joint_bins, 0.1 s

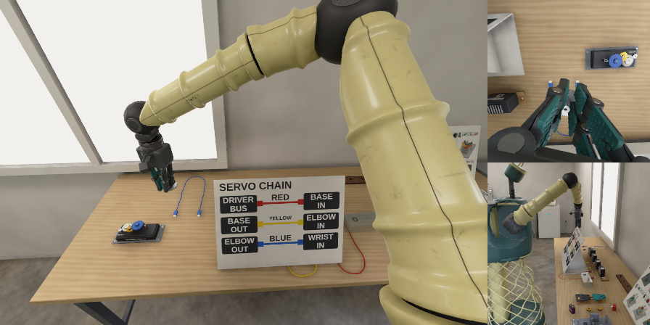R joints 128 3 59 98 128 63 98, 636 198 1052, 2 -1 -100, 38 92 0, 11. Torso joints 630. Base. Head -6 37. Camera 137 -9 1493, 80 -8 -60, -10 -99 0

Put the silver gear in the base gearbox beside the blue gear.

126 121 128 127 127 124 134 17 128 128 128 128 128 128
